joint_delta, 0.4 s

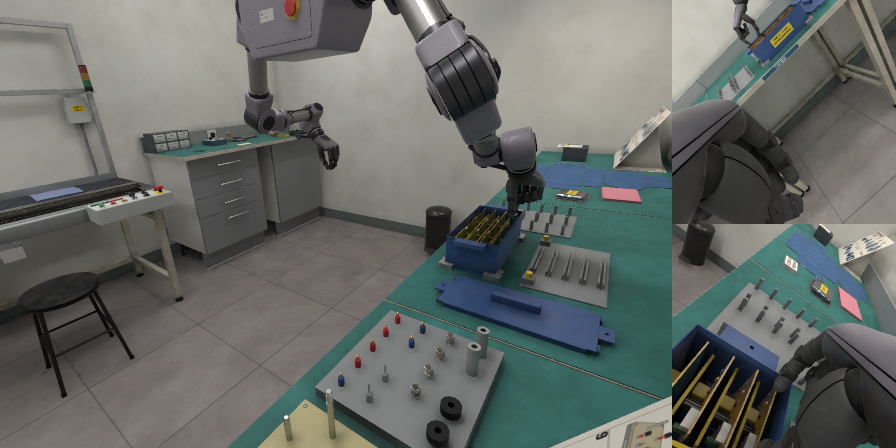R joints -36 38 104 17 -28 24, 297 -455 99, 2 0 -100, 100 -5 2, 27, tips 15 17 124, 23 76 126, 5 44 74, -11 40 66, -27 38 60. L joints 8 26 86 68 -96 -95, 407 324 133, 5 -9 -99, 10 99 -9, 8, tips 15 -35 124, 21 -58 125, 5 -58 125, -11 -40 66, -27 -38 59. Torso joints 644. Base. Camera -670 -659 427, 69 62 -36, 65 -76 -6

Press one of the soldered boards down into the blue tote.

R512456494367448668501t500500500i500500500m500500500r500500499l500500500 L500500500500500500501t500500500i500500500m500500500r500500500l499500500 B500500500
